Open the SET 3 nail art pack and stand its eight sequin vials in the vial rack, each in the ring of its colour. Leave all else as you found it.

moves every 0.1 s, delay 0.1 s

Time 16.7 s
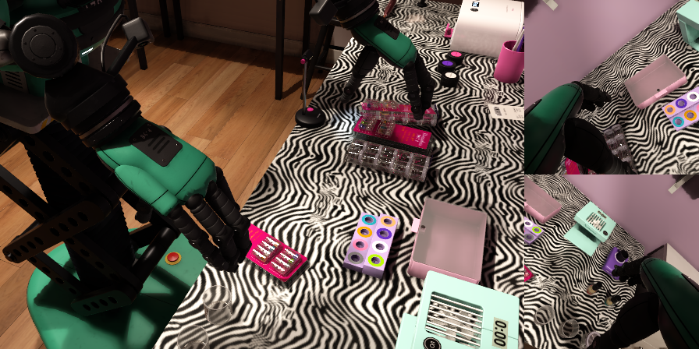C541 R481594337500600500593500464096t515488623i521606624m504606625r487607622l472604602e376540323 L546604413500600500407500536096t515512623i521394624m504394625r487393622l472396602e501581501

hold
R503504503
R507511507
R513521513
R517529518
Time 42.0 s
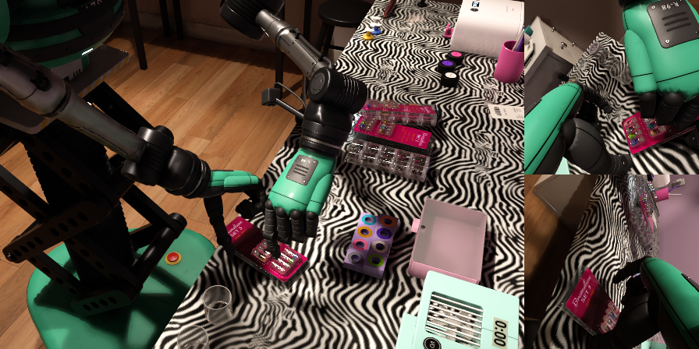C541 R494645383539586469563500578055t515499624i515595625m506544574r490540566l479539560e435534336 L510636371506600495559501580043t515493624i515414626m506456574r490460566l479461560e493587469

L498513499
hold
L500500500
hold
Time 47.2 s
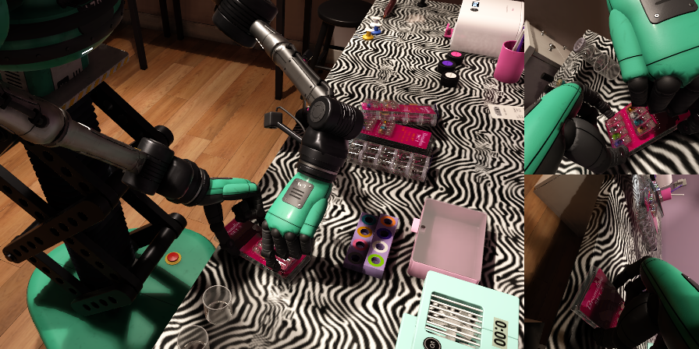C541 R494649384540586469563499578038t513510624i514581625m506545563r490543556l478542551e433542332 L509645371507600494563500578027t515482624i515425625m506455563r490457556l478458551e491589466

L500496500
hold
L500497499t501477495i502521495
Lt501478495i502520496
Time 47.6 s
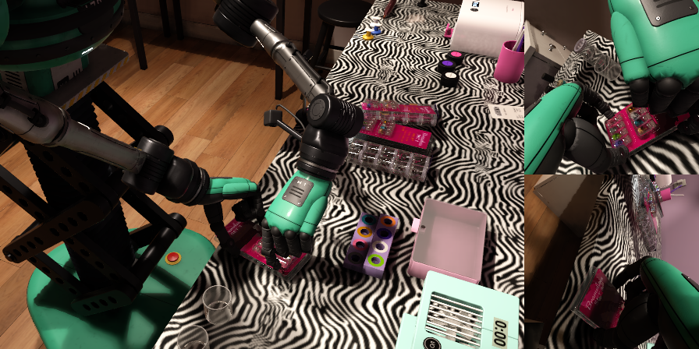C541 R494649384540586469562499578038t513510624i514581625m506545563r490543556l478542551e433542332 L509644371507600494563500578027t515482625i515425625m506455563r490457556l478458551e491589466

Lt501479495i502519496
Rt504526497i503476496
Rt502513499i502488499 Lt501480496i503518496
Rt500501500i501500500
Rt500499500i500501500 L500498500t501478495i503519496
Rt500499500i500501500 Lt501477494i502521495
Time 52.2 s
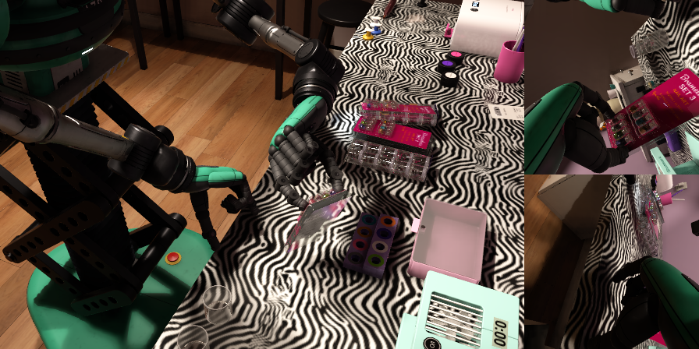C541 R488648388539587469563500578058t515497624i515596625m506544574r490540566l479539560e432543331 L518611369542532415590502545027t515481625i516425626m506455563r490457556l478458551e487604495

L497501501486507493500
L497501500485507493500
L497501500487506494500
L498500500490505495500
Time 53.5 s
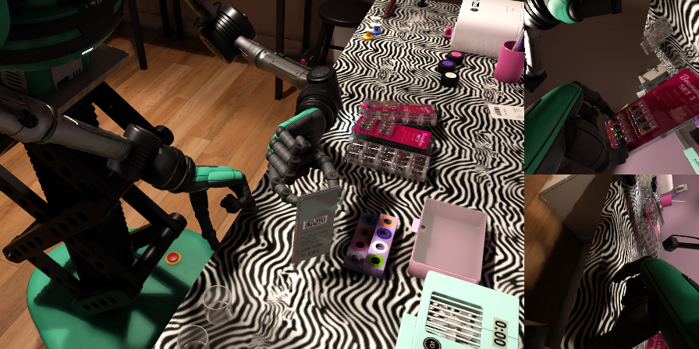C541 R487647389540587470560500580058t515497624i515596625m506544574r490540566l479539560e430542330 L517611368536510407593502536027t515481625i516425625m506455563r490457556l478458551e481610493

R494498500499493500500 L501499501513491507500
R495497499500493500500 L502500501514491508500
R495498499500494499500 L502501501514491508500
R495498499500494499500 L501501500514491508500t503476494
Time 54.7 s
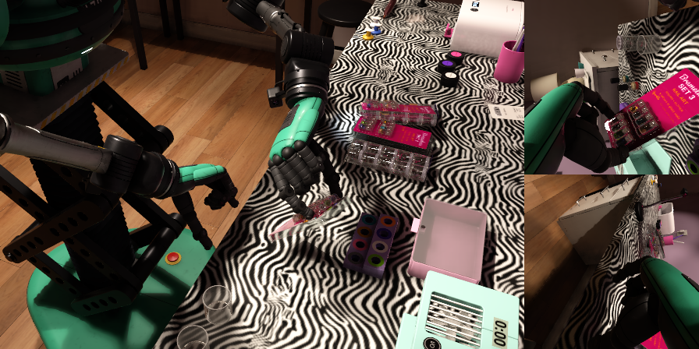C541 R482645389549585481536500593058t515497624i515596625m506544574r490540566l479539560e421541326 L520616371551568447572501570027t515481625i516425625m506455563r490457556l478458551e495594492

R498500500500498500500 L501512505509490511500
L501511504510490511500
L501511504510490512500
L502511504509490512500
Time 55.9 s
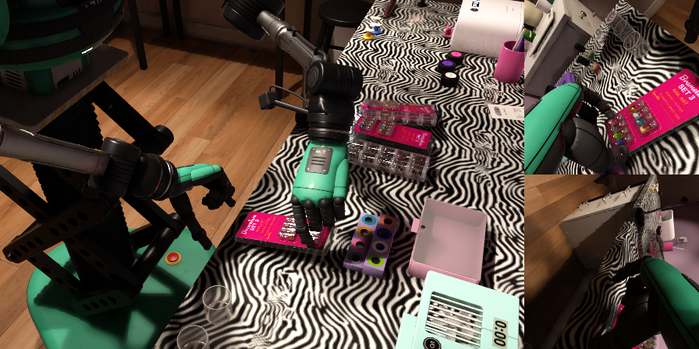C541 R481645389550585482533500594058t515497624i515597625m506544574r490540566l479539560e420541325 L520637376514599494536500593027t515481625i515425625m506455563r490457556l478458551e493592478

R515501495 L496519501503496509500
R519502493499499498500 L494514502502499504500
R521502493499499498500 L496507502
R520502494499498498500 L498502501
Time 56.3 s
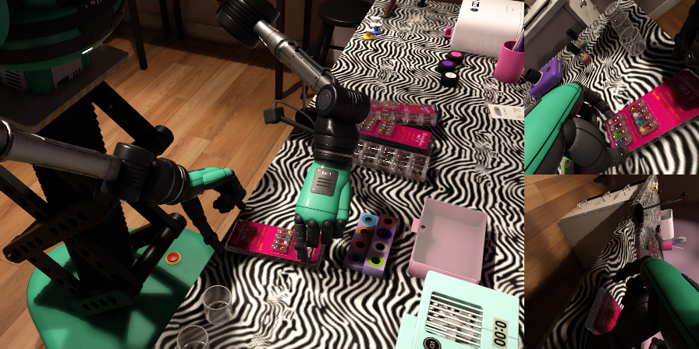C541 R487646387552584483532500595058t515497624i515597625m506544574r490540566l479539560e421542326 L518646377500600500529500596027t515481625i515425625m506455563r490457556l478458551e491594474

R521502494499498498500 L499500501500500500500
R521504494500499498500
R520506493e511505504 L500499500
R518509492500500499500e518499508 Le503498501
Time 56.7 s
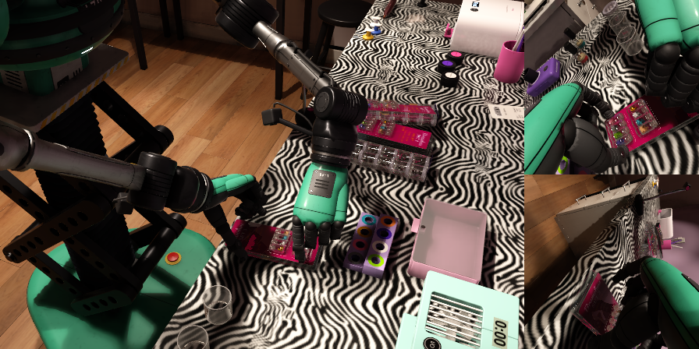C541 R496647384554582483530500596058t515497624i515597625m506544574r490540566l479539560e424546326 L517646377500600500529500596027t515481625i515425625m506455563r490457556l478458551e491594475

R515508494e518497509
R510506496e514497508
R505502498
hold
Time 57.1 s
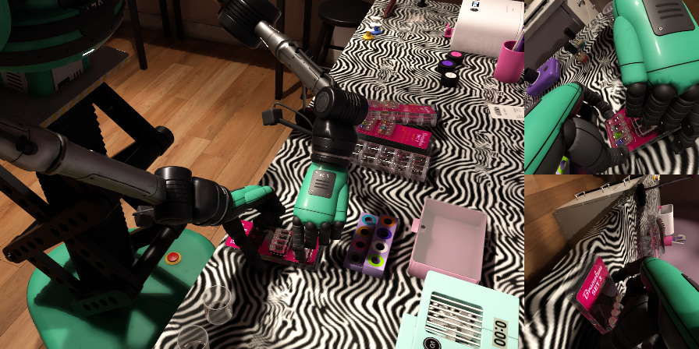C541 R502650382555582483529500596059t515497624i515597625m506544574r490540566l479539560e430545330 L517646377500600500529500596027t515481625i515425625m506455563r490457556l478458551e492594475

R500501500
hold
hold
R500500501 L500499500
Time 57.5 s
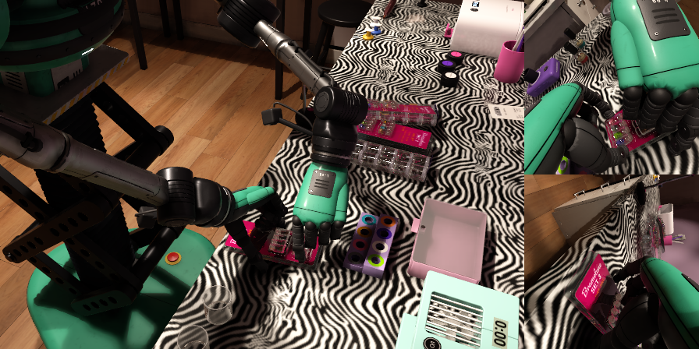C541 R503650382555582483530500596059t515497624i515597625m506544574r490540566l479539560e431545330 L517646377500600500529500596027t515481625i515425625m506455563r490457556l478458551e492594475

R500500502 L500498500
hold
hold
hold
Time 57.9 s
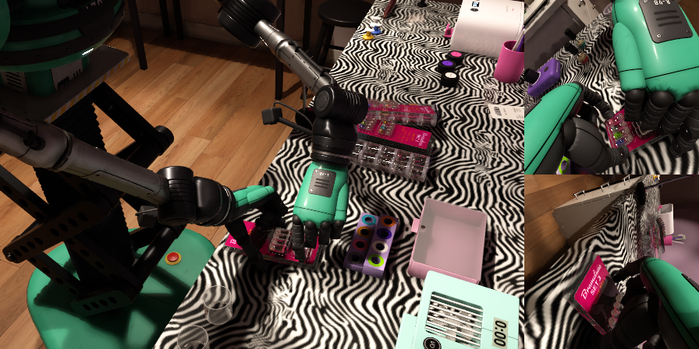C541 R503650382555582483530500596059t515496624i515597625m506544574r490540566l479539560e431545331 L517646377500600500529500596027t515481625i515425625m506455563r490457556l478458551e492594475

Rt501506500i500494500
hold
Rt500506500i500494500
Rt500506500i500494500
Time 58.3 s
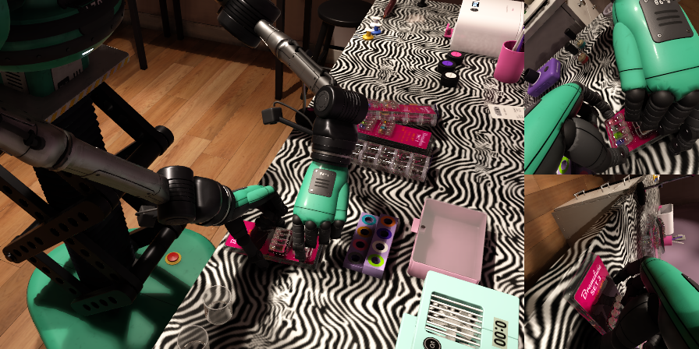C541 R503650382555582483530500596052t514500624i515592625m506544574r490540566l479539560e431545330 L517646377500600500529500596027t515481625i515425625m506455563r490457556l478458551e492594475

Rt500507500i500494500
Rt501506500i500494500
Rt501506500i500494500
Rt502506500i501494500 L500499500
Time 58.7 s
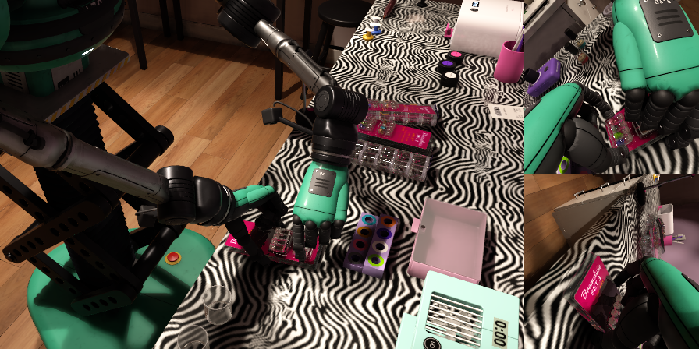C541 R503650382555582483530500596043t514506624i514586625m506544574r490540566l479539560e431545330 L517646377500600500529500596027t515481625i515425625m506455563r490457556l478458551e492594475

Ri501494500 L500498500
Rt501506500i501494500 L500497500
Rt502518499i502482499m500500498r500500498l500500498 L500497500
Rt503530496i503471495m500500497r500500497 L500497500
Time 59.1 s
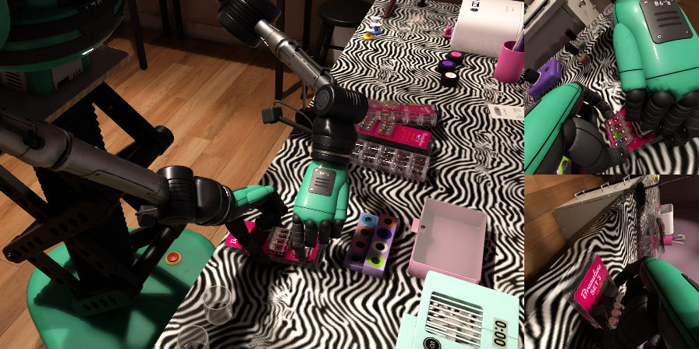C541 R503650382555582483530500596040t514508624i515584625m506544574r490540566l479539560e431545330 L517645377500600500529500596027t515481625i516425625m506455563r490457556l478458551e492594475

Rt503533495i503468494m500500497l501500497 L500496500
Rt504534494i504467493m500500497r500500497 L500496500
Rm500500497r500500497l501500497 L500496500
R500502500m500500497r500500497 L500496500
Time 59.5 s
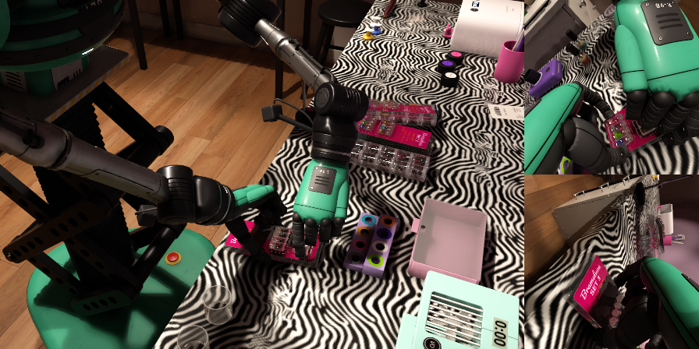C541 R503650382555582483530500596038t513510624i514582625m506544570r490540563l479539557e431544330 L517645378500600500529500596027t515481625i516425625m506455563r490457556l478458551e492593475

Rm500500497r500500497l500500498
Rm500500497r500500497l500500498
Li502522495
Rm500500497r500501498l500501498 L500498499
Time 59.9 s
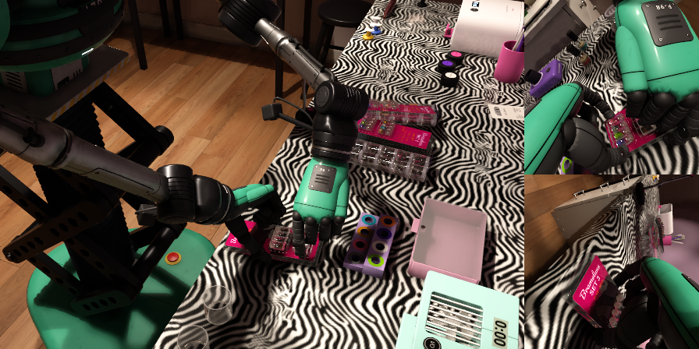C541 R503650382555582483530500595038t514510624i515582625m506544566r491540559l479539554e432544331 L517644378500600500529500596024t516480624i516427625m506455563r490457556l478458551e492593476

Lt501479495i502516496
Lt500485497i501506499
Rm500501499r499501499l500501499 Lt500491498i500500501
Lt499495499i499496502
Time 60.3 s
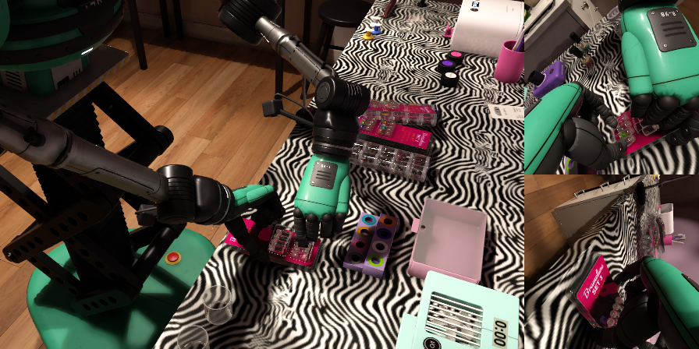C541 R503650382555582483530500595038t515509624i515581625m506544564r491541557l479540552e432544331 L517642377500600499529501596011t516474624i517441622m506455563r490457556l478458551e493593476

Lt499497499i499494502
Rt502534493r500501499l500501499 Lt499498500i499492502m500501502r500501501l501501501
Lt499499500i499491502m500501503r500501503l501501502
Lt499499500m500501504r500502504l501502503
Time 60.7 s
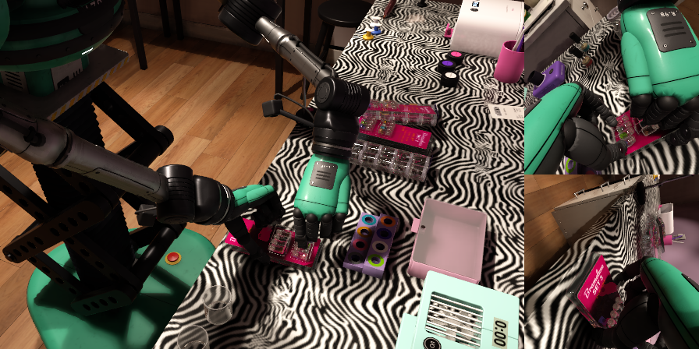C541 R503650382555582483530500595039t515509624i515581625m506545563r490542556l478542551e432544331 L517643377500600499529501596015t516476624i516436624m506455564r490457556l478458551e493593475

Lt499499500m500500504l501501503
Li500497500m500500504r500501503l500501503
Lt500499499m500500503
Lm500500503r500500502l500501502
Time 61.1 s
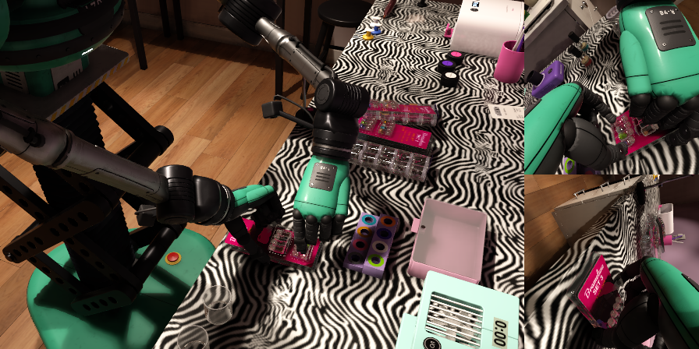C541 R503650382555582483530500595039t515510624i515582625m506545563r490542556l478542551e432544331 L517643377500600500529500596019t515478625i516431625m506456569r490459561l479460555e492593475

Lt500499500r500500502
L499501500t500495499i500502500m500500501r500500501
L499500500i500503500m500500498r500500499l500499499
L500499500t500494499m500500497r500500498l500499498
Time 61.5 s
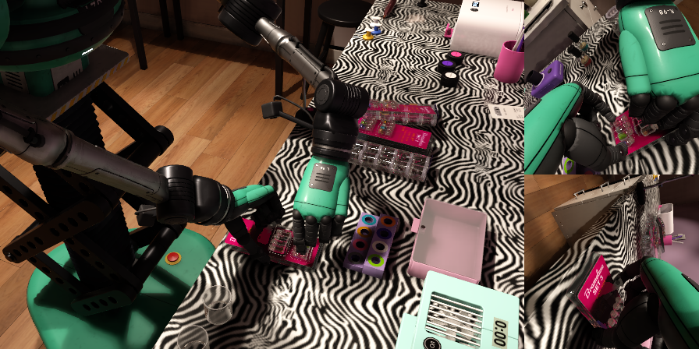C541 R503650382555582483530500595039t515510624i515582625m506545563r490542556l478542551e432544331 L517643377500600500529500596019t515478624i516431625m506456571r490459563l479461557e493593475

L500498499r500500497
L500497499m500500498l500499498
L500496499r500499498
Li500501500
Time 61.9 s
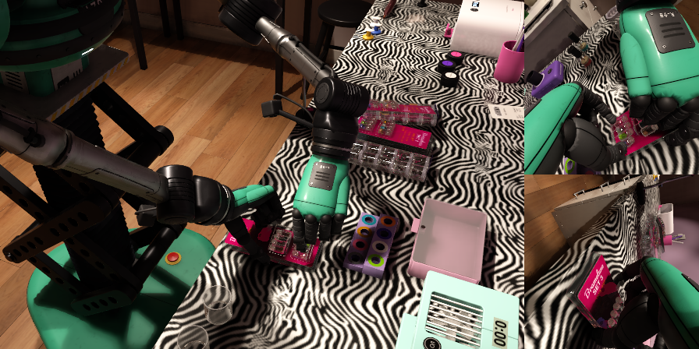C541 R503650382555582483530500595039t515510624i515582625m506545563r490542556l478542551e432544331 L517642377500600500529500596017t515476624i516433625m506456568r490459560l478460554e493593475

hold
hold
hold
hold
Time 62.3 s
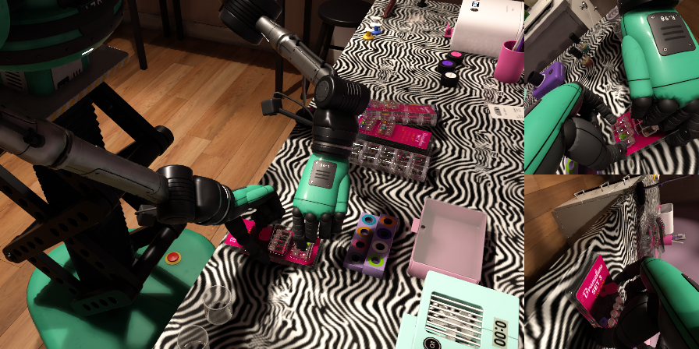C541 R503650382555582483530500595039t515510624i515582625m506545563r490542556l478542551e432544331 L517642377500600500529500596016t515476624i516434625m506456567r490458559l478459554e493593475

L500500499
hold
hold
hold
Lm500500499
hold
hold
hold
hold
hold
hold
hold
hold
hold
hold
hold
hold
hold
hold
hold
hold
hold
hold
hold
hold
Rt501534493r500501500
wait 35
Rt500526496i503475496
Rt500509500i501491500
Rt500499500i500501500
Rt500499500i500501500
Rt500499500i500502500
Rt500499500i500502500 Lt501495500i500502500
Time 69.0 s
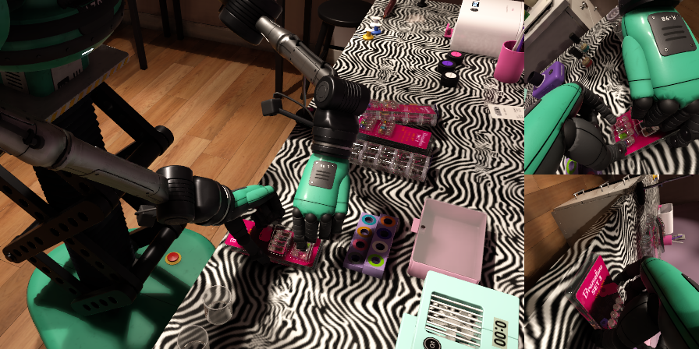C541 R503650382555582483530500595042t514507624i514583625m506545563r490543556l478542551e432544331 L517642377500600500529500596015t515475624i516434625m506456566r490458559l478459554e493593475

Rt501495500i501506500m500500502r500499501l500499501 Lt500496500
Rt501490500i501513500m500500505r500497503
Rt502487499i502517499m500500506r500498506l501498505 Lt500497499i500502499
Rt502489499i502515498m500500507l500499504 Lt500497499i500503499
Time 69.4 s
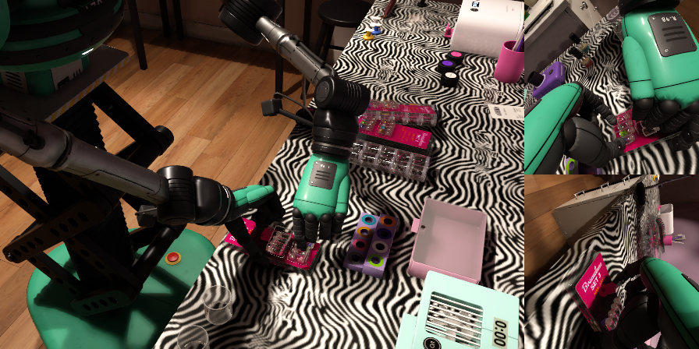C541 R503650382555582483530500595054t514500624i514593626m506545566r490541558l478541552e431545330 L517642377500600500529500596010t515470624i516436625m506456566r490458559l478459554e493593475

Rt502493499i501509498m500499505r500500503l501498504 Lt500501501i499498501m500500509r500502507l501502506
Ri500500501m500499504r500500502l500499504 Lt500501501m500500508
Rt501500500i499494501m500499503r500500502l500500504 Lt500497500i500501500m500500504r500501503l500501503
Rt501502501r500500502 Lt500495499i500505499m500500497r500499498l500499498
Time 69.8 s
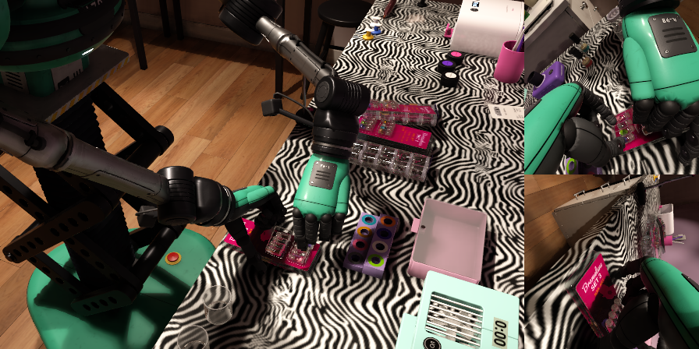C541 R503650382555582483530500596067t515491623i516603624m506544573r490540563l479539557e432545331 L517642377500600500529500596010t515470624i515434625m506457573r490460565l479461559e493593475

Rt500509502i500492502r500500502 Lt500495499r500500497l501500497
R497497501t500519502i501486502m500500497r500500499l501500498 Lt500503501i500499501m500500502r500500502l500500502
R494495502t500521502i501483502r500500497 Lm500500504r500500502l500500502
R490494503500501500500t500516501m500500497 Lm500499503r500500502l500500502
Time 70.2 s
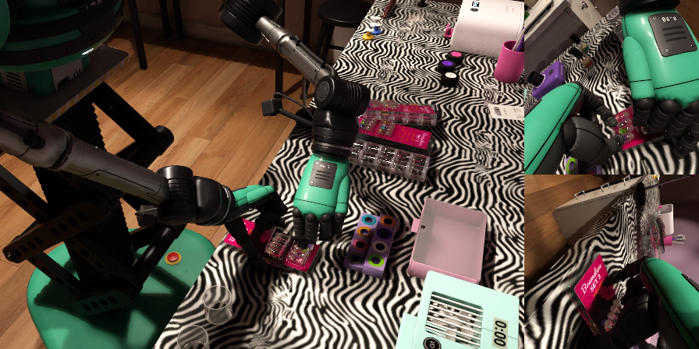C541 R502650382555582483530500596054t515499625i515593627m506543574r490540564l478539559e431544331 L517642377500600500529500596004t515466624i516438625m507457570r490460563l479461557e493593475

R486494503t499489499i499511498m500500502r500500502l500500502 Lm500499502r500500502l500500501
R483495502t499485498i499514498m500500503l500500502
R482497501t500485498i499514498
R482497501t500495499i500504499r500500502l500500501
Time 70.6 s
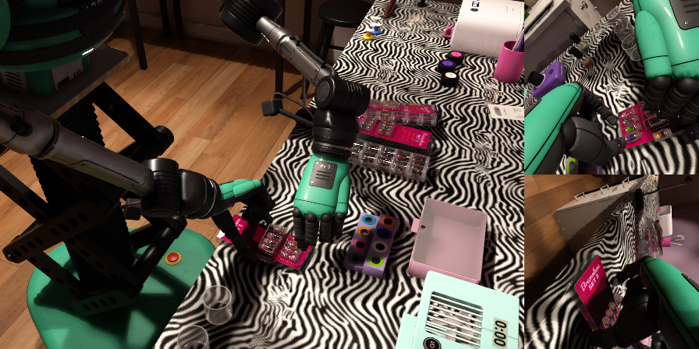C541 R497648383555582483530500595053t515501625i515594626m506543573r490540564l479539559e430540330 L517642377500600500529500596009t515470625i516436626m507456574r490460566l479461559e493593475

R482497501t501500500i500499500
R485497501t500502500
R489498501e498494500
R494499500
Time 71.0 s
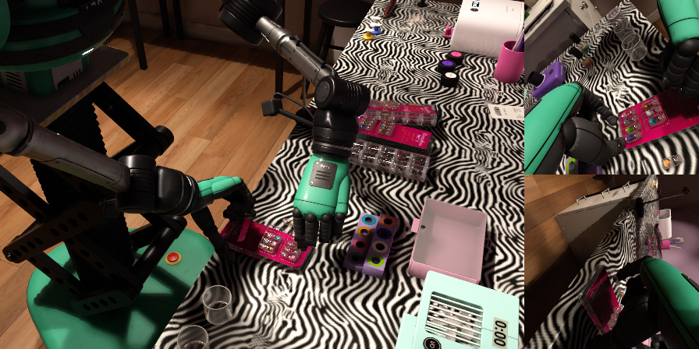C541 R490647383555582483530500595059t515496624i515597625m506543574r490540566l479539560e426538329 L517642377500600500529500596009t515470625i516436626m507456574r490460566l479461560e493593475

hold
hold
hold
L500499500
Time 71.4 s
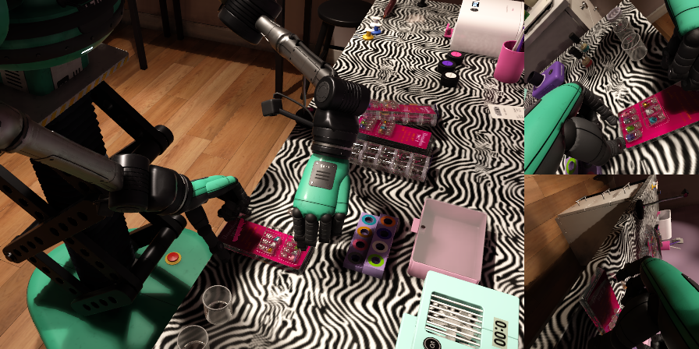C541 R488646383555582483530500595058t515497624i515597625m506543574r490540566l479539560e426537329 L517642377500600500529500596009t515470625i516436626m507456574r490460566l479461560e492592475

hold
hold
hold
hold
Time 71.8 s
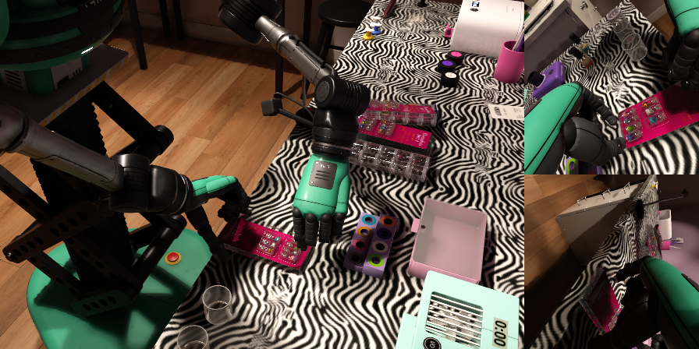C541 R488646383555582483530500595058t515497624i515597625m506543574r490540566l479539560e426537329 L517642377500600500529500596009t515470625i516436626m507456574r490460566l479461560e493592475

hold
hold
hold
R499493501t500504500i500497500 Lt500502500i500498500
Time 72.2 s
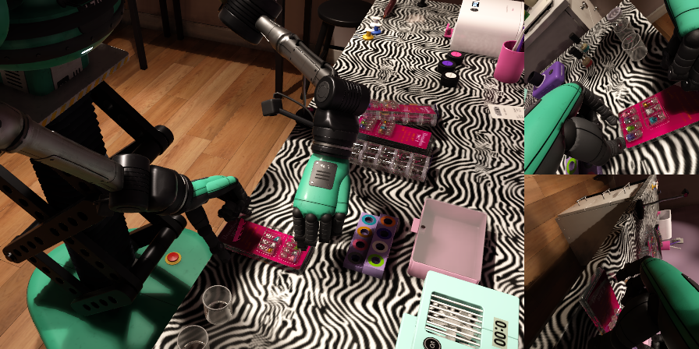C541 R488646383555582483530500595058t515497624i515597625m506543574r490540566l479539560e426537329 L517642377500600500529500596009t515470625i516436626m507456574r490460566l479461560e493592475

R498486500t500509500i500491500 L500499501t500508500i500492500
R497480496t500512500i500488500 L500495503498500500500t500513500i500487500
R495478492501501500500t500508501i500492501m500500499r500500499l500500499 L501489506495501500500t500513500i499487500
R495480484502502500500t500501500i500499500m500500501r499500500l500499500 L503484509493502500500
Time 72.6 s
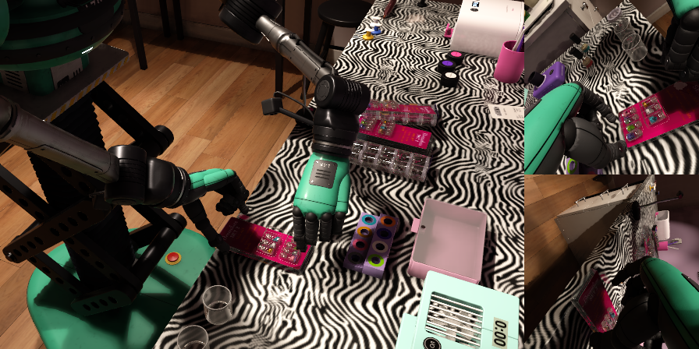C541 R487640382555582483530500595043t515507624i515587625m506543574r490540566l479539560e420532328 L517640378500600498530502596024t515480625i516426626m507456574r490460566l479461560e493593478

R495484477503503500500t500502500i500497500m500500501l500499500 L503482511491503500500
R494486472503503500500t500514499i501485499m500500498r500500498l500500499 L497488511488502500500i500499500
R495486471503503499500t500500499i500499500m500500499r501500500l500501500 L491497511486501500500
R501488472504503499500t500498500i500503500r500500501 L487501511485500499500
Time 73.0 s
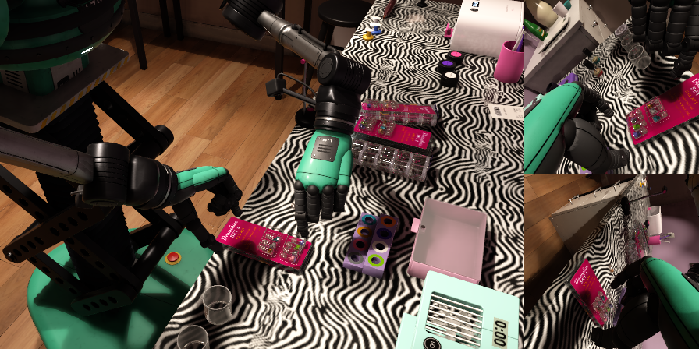C541 R485634374554582484534496594036t515511625i515581626m506543574r490540566l478539559e405535323 L517635381501599486532513594032t515485625i515421626m507456574r490460566l479461560e493595485

R507491474505503500500m500500501 L486502511485500499500
R515496475505503500500m500500501 L486503511485500499500
R521499475506504499500 L487504510485500499500
R523500475507505499500 L487504510484500499500
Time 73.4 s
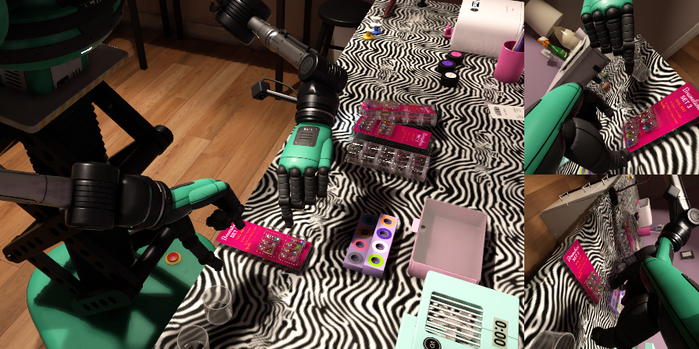C541 R488630363554583487537490592039t515509625i515584626m506543574r490540566l478540560e390546320 L512635385503593464533533589032t515486625i515421626m507456574r490460566l479461560e487604498

R522499476507505499500e509511499 L486504510484500500500
R523499478507504499500 L486504509485500500500
R523499478506504499500e518500500 L486507508486499499500
R523499478506505499500 L486513504488498499500
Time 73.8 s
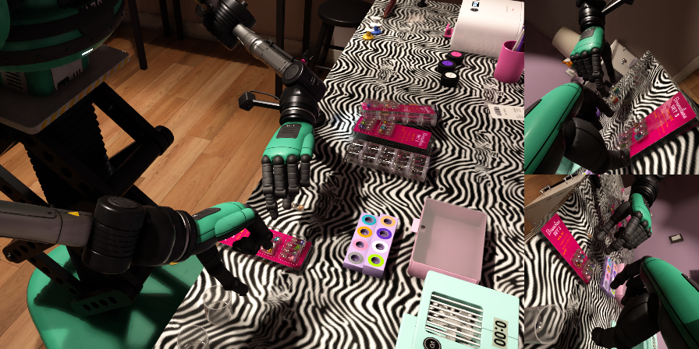C541 R498630353554584492543480588039t515509625i515584626m506543574r490540566l478540560e392553319 L506636388504583445533551579032t515486625i515421626m507456574r490460566l479461560e478612508

R522499477506505498500 L486519500490498500500e476514504
R521502478507504499500 L488519497492498501500
R522501478507504499500 L492514497495498501500
R520499482505504499500 L496507499497499500500
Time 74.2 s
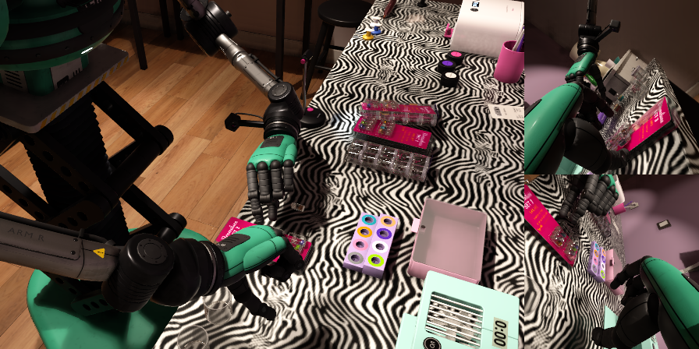C541 R507631344555584497548471583039t515509625i515584626m506543574r490540566l478540560e402551320 L500642388506574433532562571032t515486625i515421626m507456574r490460566l479461560e468617510

R513500487503503499500
R506500494502502499500
R502500498
hold
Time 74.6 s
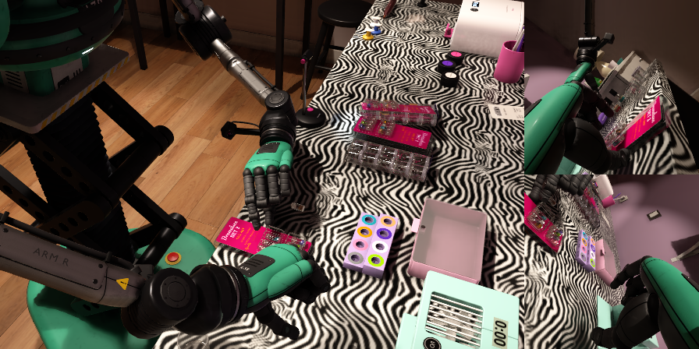C541 R514631339556583500551466579039t515509625i515584626m506543574r490540566l478540560e409550321 L500644388507572431531564570032t515486625i515421626m507456574r490460566l479461560e466619509

hold
L499498498
L497497497
L496496496
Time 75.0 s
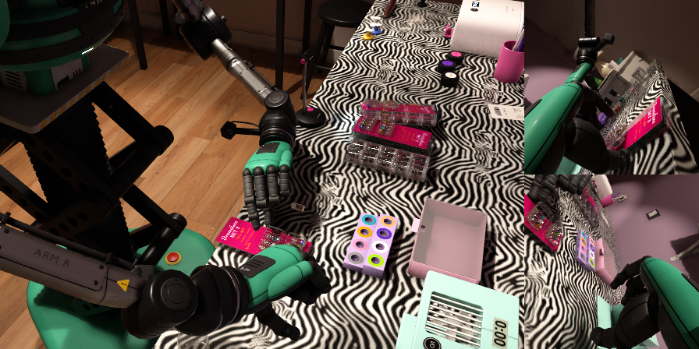C541 R514631338556583500551466579039t515509625i515584626m506543574r490540566l478540560e409550321 L499644387507572431531564570032t515486625i515421626m507456574r490460566l479461560e466619509

L496496496
L498496495
L498496495
L499497496
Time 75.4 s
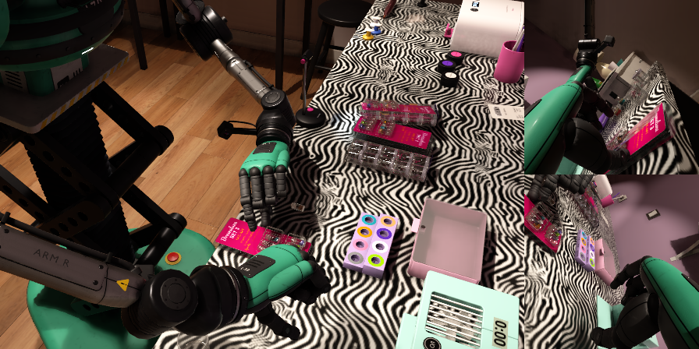C541 R514631338556583500551466579039t515509625i515584626m506543574r490540566l478540560e409550321 L498642385507572431531564570033t515486625i515421626m507456574r490460566l479461560e466618508

L498496497
L498495497
L498494497
L498493497
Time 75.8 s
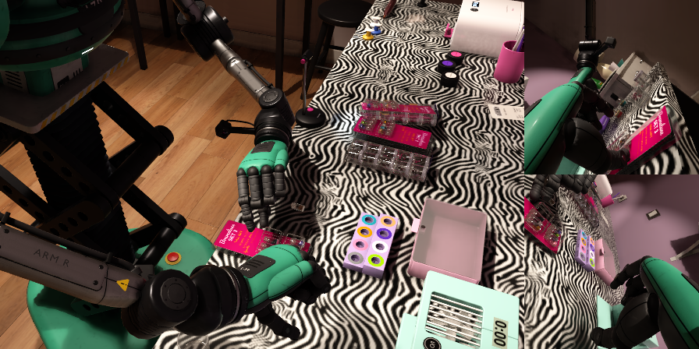C541 R514631338556583500551466579039t515509625i515584626m506543574r490540566l478540560e409550321 L497640383507572431531564570033t515486625i515421626m507456574r490460566l479461560e467618508

L498493497
L498492497
L498492496
L499493495
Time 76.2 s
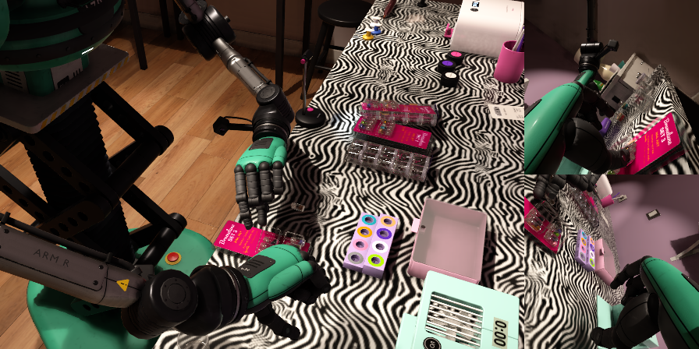C541 R514631338556583500551466579039t515509625i515584626m506543574r490540566l478540560e409550321 L497637382507572431531564570033t515486625i515421626m507456574r490460566l479461560e468618507

L498494495
L498494495
L498494495
L498495496
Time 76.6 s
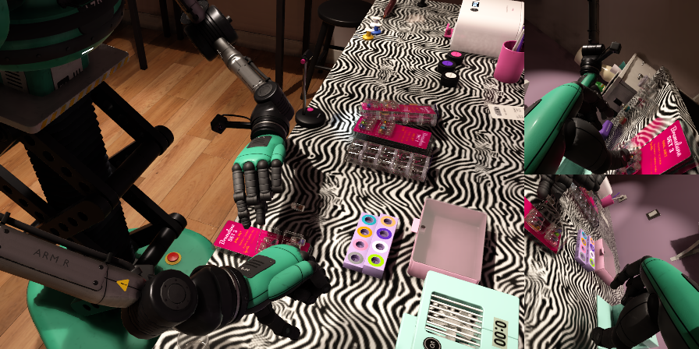C541 R514631338556583500551466579039t515509625i515584626m506543574r490540566l478540560e409550321 L496635380507572431531564570033t515486625i515421626m507456574r490460566l479461560e469617506

L498496498
L499497499
hold
hold
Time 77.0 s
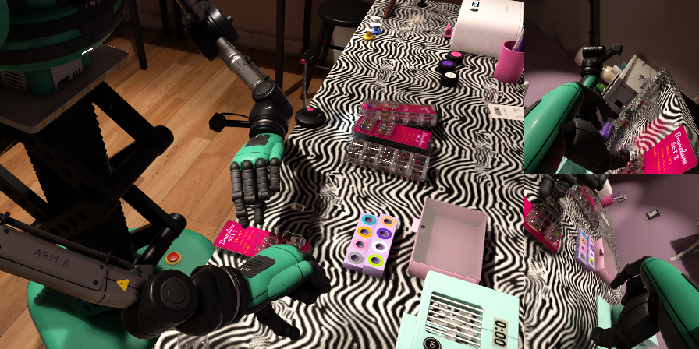C541 R514631338556583500551466579039t515509625i515584626m506543574r490540566l478540560e409550321 L496634379507572431531564570033t515486625i515421626m507456574r490460566l479461560e470617505

hold
L500499498
L500499497
L500499495
L500498494
